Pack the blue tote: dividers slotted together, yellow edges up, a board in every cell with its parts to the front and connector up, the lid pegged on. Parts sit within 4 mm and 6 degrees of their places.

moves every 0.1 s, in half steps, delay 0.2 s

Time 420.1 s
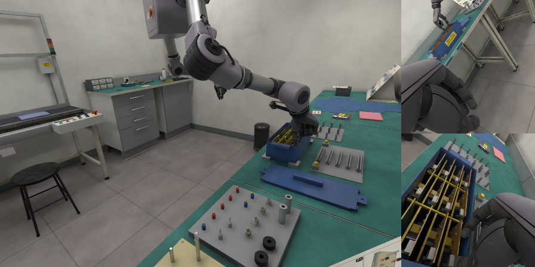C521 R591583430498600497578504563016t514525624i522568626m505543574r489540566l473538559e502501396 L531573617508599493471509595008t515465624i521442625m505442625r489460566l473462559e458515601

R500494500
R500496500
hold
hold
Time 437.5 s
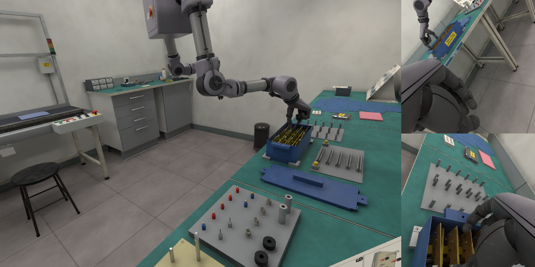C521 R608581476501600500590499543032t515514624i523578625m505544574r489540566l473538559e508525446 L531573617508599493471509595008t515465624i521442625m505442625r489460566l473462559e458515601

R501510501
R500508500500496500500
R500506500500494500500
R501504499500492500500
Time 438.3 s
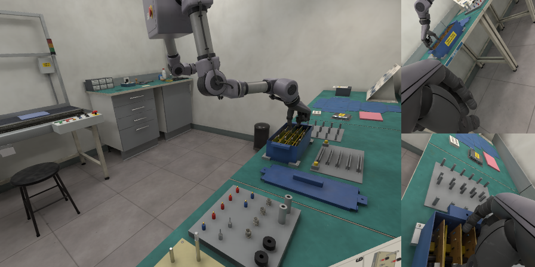C521 R608584476501600500588499548032t515514624i523578625m505544574r489540566l473538559e509525446 L531573617508599493471509595008t515465624i521442625m505442625r489460566l473462559e458515601

R500500500501492501500
R500500500501494501500
R501500499
hold
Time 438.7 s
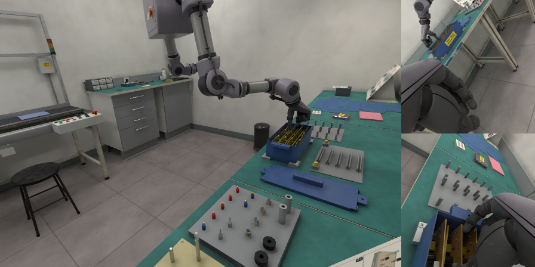C521 R608584476501600500585499553032t515514624i523578625m505544574r489540566l473538559e510524445 L531573617508599493471509595008t515465624i521442625m505442625r489460566l473462559e458515601

hold
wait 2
R500500500500498500500
hold
hold
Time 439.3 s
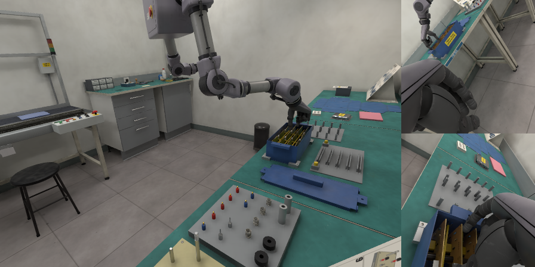C521 R609584476500600501584499554032t515514624i523578625m505544574r489540566l473538559e511524444 L531573617508599493471509595008t515465624i521442625m505442625r489460566l473462559e458515601

hold
R500498500500502500500
R500494500
R500492500500504500500
R500490500500504500500
R501488501500504500500
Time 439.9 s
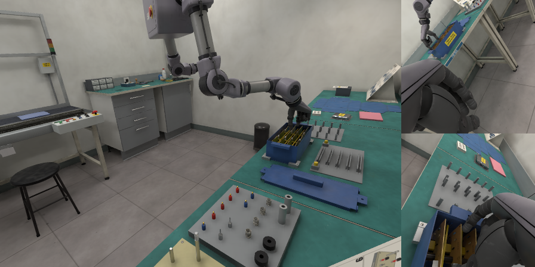C521 R609584476500600501584499554032t515514624i523578625m505544574r489540566l473538559e511524444 L531573617508599493471509595008t515465624i521442625m505442625r489460566l473462559e458515601

R504490498500504500500
R508494494500506500500
R513498490500508500500
R514500488500508500500
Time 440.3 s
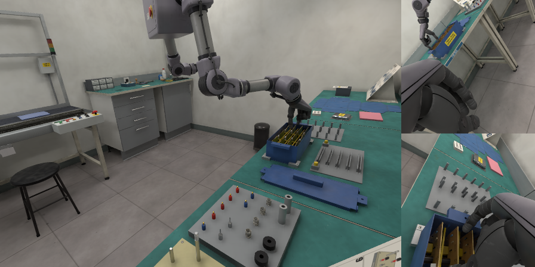C521 R609582476500600501585499552032t515514624i523578625m505544574r489540566l473538559e510524444 L531573617508599493471509595008t515465624i521442625m505442625r489460566l473462559e458515601

R515500487499508499500
R517500485499508499500
R515502487500506500500
R511504491500504500500
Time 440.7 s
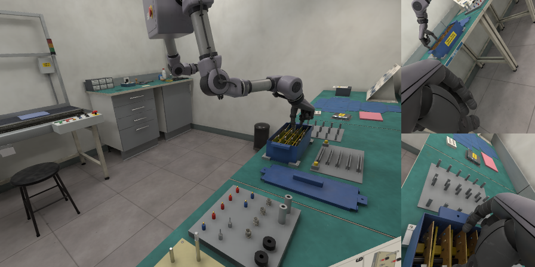C521 R612581474501600501588499547032t515514624i523578625m505544574r489540566l473538559e512524444 L531573617508599493471509595008t515465624i521442625m505442625r489460566l473462559e458515601

R507506496500502500500
R501508499
R500510500
R500510500
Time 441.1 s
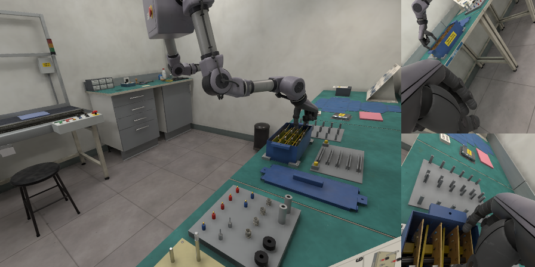C521 R614582472501600500590499544032t515514624i523578625m505544574r489540566l473538559e514524443 L531573617508599493471509595008t515465624i521442625m505442625r489460566l473462559e458515601

R500506500500496500500
R500502500500494500500
R501500499500492500500
R500502500500490500500
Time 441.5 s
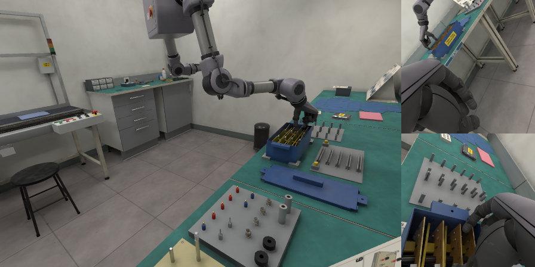C521 R614584472501600501589499545032t515514624i523578625m505544574r489540566l473538559e514524444 L531573617508599493471509595008t515465624i521442625m505442625r489460566l473462559e458515601

R500502500500490500500
R500500500500490500500
R500500500500490500500
R500500500500492500500
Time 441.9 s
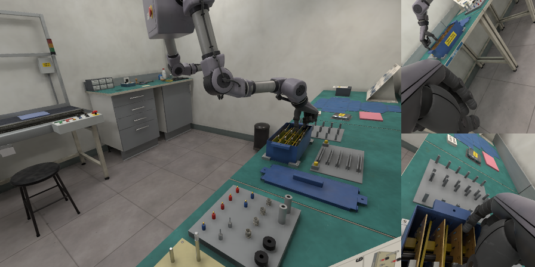C521 R614584472501600500586499551032t515514624i523578625m505544574r489540566l473538559e515523442 L531573617508599493471509595008t515465624i521442625m505442625r489460566l473462559e458515601

R500500500
R501496499500502500500
R501494499500504500500
R501490499500504500500
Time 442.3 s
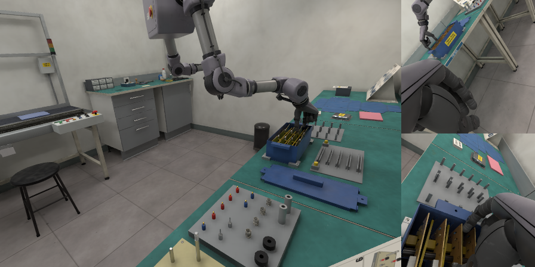C521 R614584472501600500583499555032t515514624i523578625m505544574r489540566l473538559e516523441 L531573617508599493471509595008t515465624i521442625m505442625r489460566l473462559e458515601

R500490500500504500500
R501490499
R506492494499498501500
R513496490499492501500
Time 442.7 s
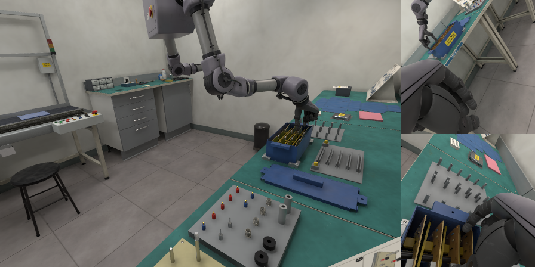C521 R614582471501600500585499553032t515514624i523578625m505544574r489540566l473538559e516523441 L531573617508599493471509595008t515465624i521442625m505442625r489460566l473462559e458515601

R518498487499488501500
R518502487499486501500
R517500488499486501500
R515500490499488501500
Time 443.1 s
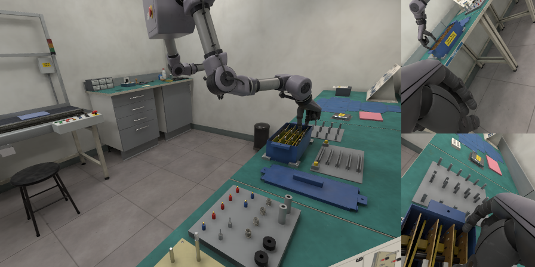C521 R616582470500600500583500556032t515514624i523578625m505544574r489540566l473538559e519522440 L531573617508599493471509595008t515465624i521442625m505442625r489460566l473462559e458515601

R511500491499492501500
R508500494499496501500
hold
R501500499500498500500
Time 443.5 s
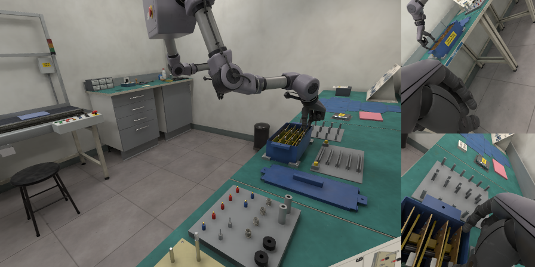C521 R620582467499600498578502563032t515514624i523578625m505544574r489540566l473538559e524520438 L531573617508599493471509595008t515465624i521442625m505442625r489460566l473462559e458515601

hold
hold
R499502501
hold
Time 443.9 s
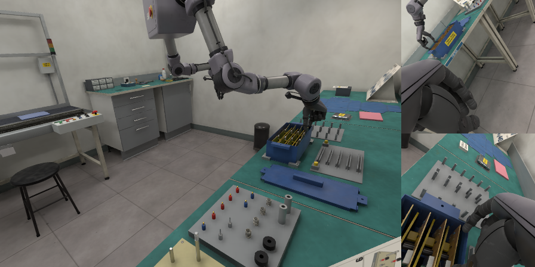C521 R620582467499600498577502564032t515514624i523578625m505544574r489540566l473538559e525520438 L531573617508599493471509595008t515465624i521442625m505442625r489460566l473462559e458515601

hold
R501504501
hold
R500504503
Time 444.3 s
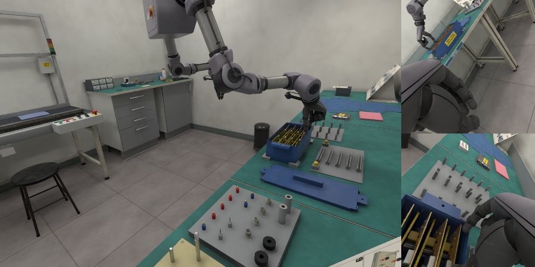C521 R620582467499600498577502564032t515514624i523578625m505544574r489540566l473538559e524520438 L531573617508599493471509595008t515465624i521442625m505442625r489460566l473462559e458515601

R500504500
R500506500
hold
R500506500500498500500t500501500
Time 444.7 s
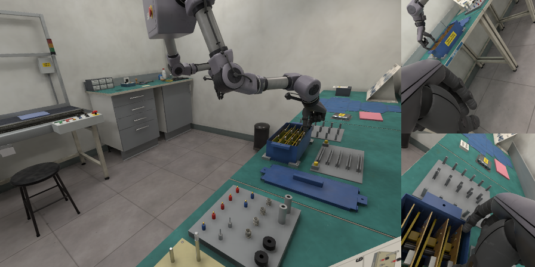C521 R620583467499600498577502564032t515514624i523578625m505544574r489540566l473538559e525520439 L531573617508599493471509595008t515465624i521442625m505442625r489460566l473462559e458515601

R499506499500496500500
R499506499500496500500
R499506499501494501500
R499506499501494501500t501502500
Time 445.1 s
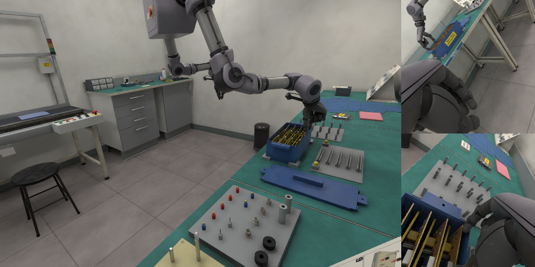C521 R620583467499600498576502565033t515513624i523578625m505544574r489540566l473538559e525520439 L531573617508599493471509595008t515465624i521442625m505442625r489460566l473462559e458515601

R499504499500494500500
Rt501503500
R497504500501496499500t500503500
hold
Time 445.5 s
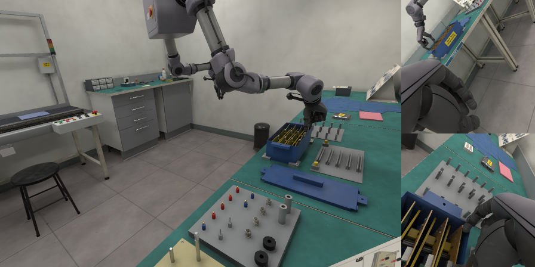C521 R621583467498600498573503568032t515514624i523578625m505544574r489540566l473538559e526520438 L531573617508599493471509595008t515465624i521442625m505442625r489460566l473462559e458515601

Ri500500501
R497506500
hold
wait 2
R497504500i500501499
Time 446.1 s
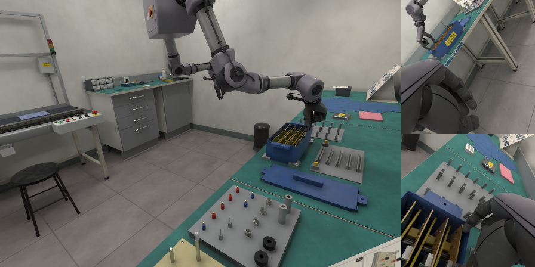C521 R621583467499600498572502569032t515514624i523578626m505544574r489540566l473538559e527519438 L531573617508599493471509595008t515465624i521442625m505442625r489460566l473462559e458515601

hold
R500502500
R500500500t499502500
hold
R499496499500500500500i500499500
R499492499
R497490497t500499500
R493492493500502500500
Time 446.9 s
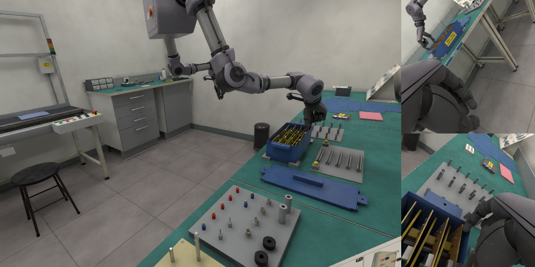C521 R620583467499600498572502569030t514516624i523579625m505544574r489540566l473538559e527519438 L531573617508599493471509595008t515465624i521442625m505442625r489460566l473462559e458515601

R478496485500508500500t501498500
R466500478501516499500
R458504474501518499500
R457504473501520499500
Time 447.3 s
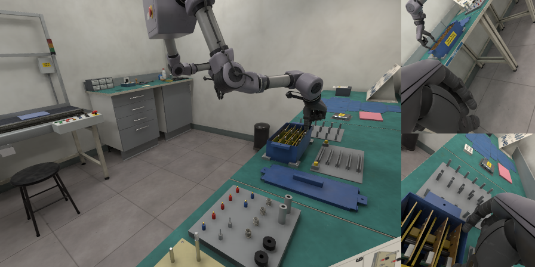C521 R619581465499600498574502567031t514515624i523578625m505544574r489540566l473538559e524520435 L531573617508599493471509595008t515465624i521442625m505442625r489460566l473462559e458515601

R458502474501520499500
R458502474501518499500
R457500473501518499500
R457500473501518499500
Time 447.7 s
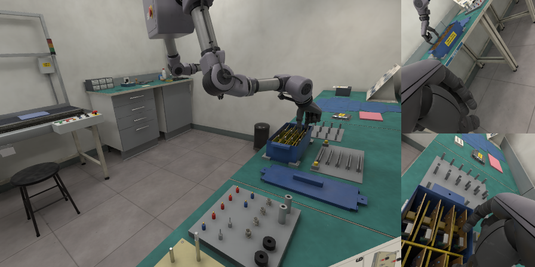C521 R610581460500600499583501556032t515514624i523578625m505544574r489540566l473538559e513521429 L531573617508599493471509595008t515465624i521442625m505442625r489460566l473462559e458515601

R466502478501514499500
R477506486501510499500
R490508493500506500500
R496510499
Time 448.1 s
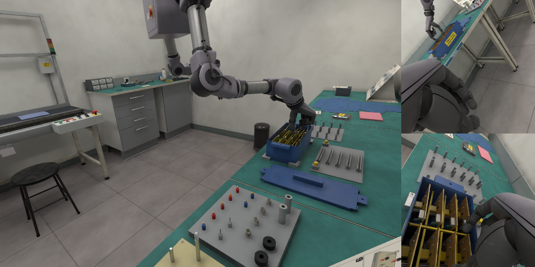C521 R602581455501600500589499546032t515514624i523578625m505544574r489540566l473538559e503519423 L531573617508599493471509595008t515465624i521442625m505442625r489460566l473462559e458515601

R500510500
R503508500500498500500
R501506499500496500500
R500504500500492500500
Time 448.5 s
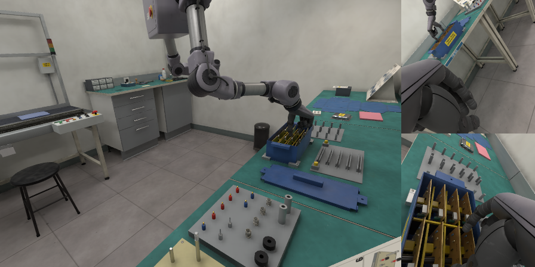C521 R600583454501600500590499544032t515514624i523578625m505544574r489540566l473538559e502520423 L531573617508599493471509595008t515465624i521442625m505442625r489460566l473462559e458515601

R500502500500490500500
R501500499500490500500
R501500499500490500500
R500500500500490500500
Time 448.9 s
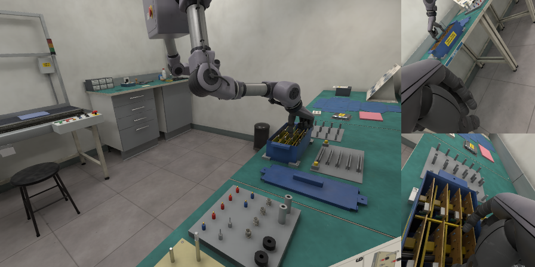C521 R601584454501600500588499548032t515514624i523578625m505544574r489540566l473538559e503519423 L531573617508599493471509595008t515465624i521442625m505442625r489460566l473462559e458515601

R500500500500492500500
R500498500500494500500
R500498500500498500500
R500496500500502500500
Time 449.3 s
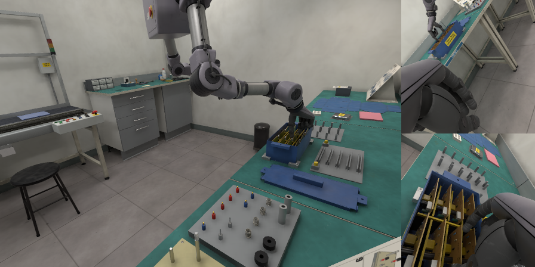C521 R601584454501600500584499554032t515514624i523578625m505544574r489540566l473538559e504519421 L531573617508599493471509595008t515465624i521442625m505442625r489460566l473462559e458515601

R500494500500504500500
R500490500500504500500
R499490501500504500500
R494490503500506500500
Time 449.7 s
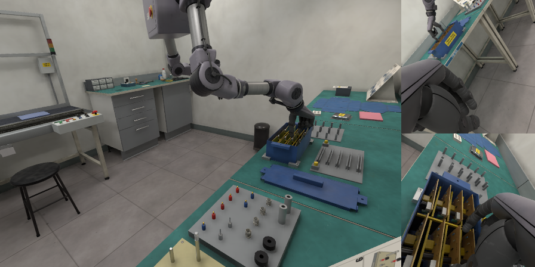C521 R601583454501600500584499554032t515514624i523578625m505544574r489540566l473538559e504518421 L531573617508599493471509595008t515465624i521442625m505442625r489460566l473462559e458515601

R489494509501506501500
R483498512500508500500
R483500515500508500500
R483500515500508500500
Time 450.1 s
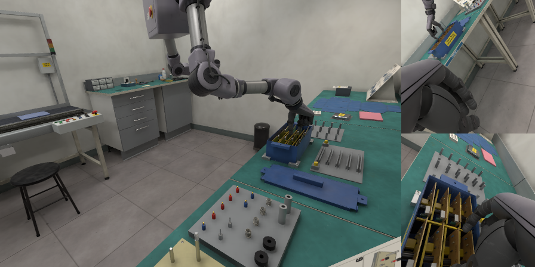C521 R600581455501600500586499550032t515514624i523578625m505544574r489540566l473538559e502519421 L531573617508599493471509595008t515465624i521442625m505442625r489460566l473462559e458515601

R482502513500508500500
R483504512500506500500
R489506509
R497508503
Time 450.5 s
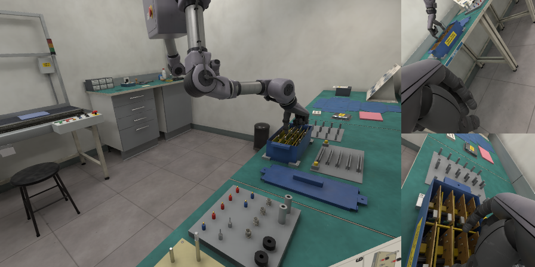C521 R596581457501600500589499545032t515514624i523578625m505544574r489540566l473538559e498520424 L531573617508599493471509595008t515465624i521442625m505442625r489460566l473462559e458515601

R500510500
R501510501
R501508501500498500500
R500506500500496500500
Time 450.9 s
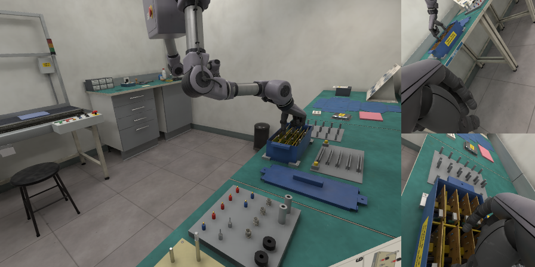C521 R595583458501600500590499544032t515514624i523578625m505544574r489540566l473538559e496521426 L531573617508599493471509595008t515465624i521442625m505442625r489460566l473462559e458515601

R501502499500492500500
R500500500500490500500
R500500500500490500500
R500500500500490500500
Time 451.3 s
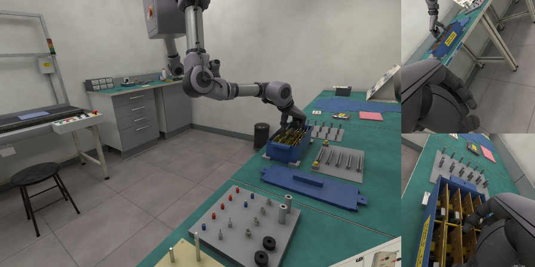C521 R595584459501600500588499547032t515514624i523578625m505544574r489540566l473538559e497521426 L531573617508599493471509595008t515465624i521442625m505442625r489460566l473462559e458515601

R500500500500490500500
R501498499500490500500
hold
R501498499500500500500
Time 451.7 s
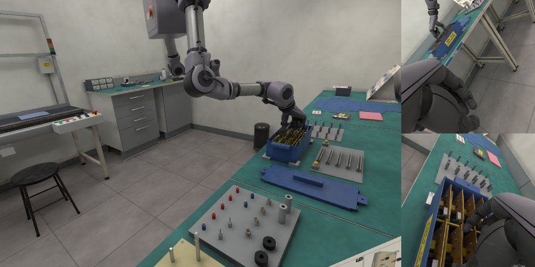C521 R595584459501600500585499553032t515514624i523578625m505544574r489540566l473538559e498520425 L531573617508599493471509595008t515465624i521442625m505442625r489460566l473462559e458515601

R500494500500504500500
R500490500500506500500
R500490500
R499490501500504500500
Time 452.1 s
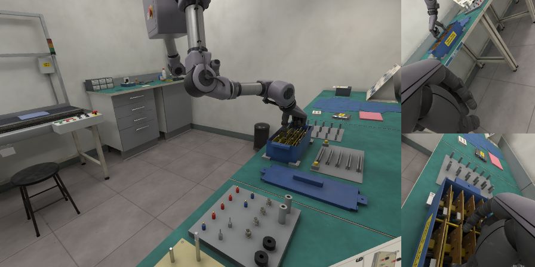C521 R595584458501600500584499554032t515514624i523578625m505544574r489540566l473538559e499520424 L531573617508599493471509595008t515465624i521442625m505442625r489460566l473462559e458515601

R493492504500504500500
R487496507500506500500
R483498512500506500500
R482500513500506500500
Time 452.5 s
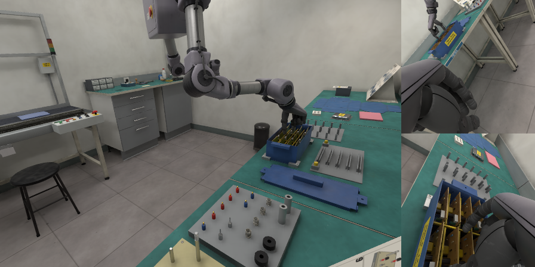C521 R595582459501600500586499552032t515514624i523578625m505544574r489540566l473538559e497520424 L531573617508599493471509595008t515465624i521442625m505442625r489460566l473462559e458515601

R481500515500506500500
R481502515500506500500
R486504512
R492506506500502500500
